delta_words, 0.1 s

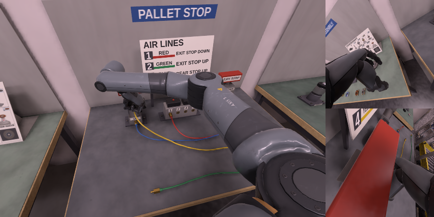R -145 482 518, -28 96 -3, 96 28 0, 11, tips 17 27 107, 26 65 109, 6 44 74, -13 41 66. L -512 330 84, 0 100 0, 47 0 -88, 38, tips 17 -9 123, 27 -84 125, 6 -44 75, -13 -40 67. Base. Head -28 42. Camera 618, 0 67 74, 100 0 0

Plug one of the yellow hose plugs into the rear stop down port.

R right 2 down 1 near 7 close 1t500500500i500500500m500500500r500500501 L right 0 open 1t500500500i500500500m500500500r500500500 B500500500 E500500
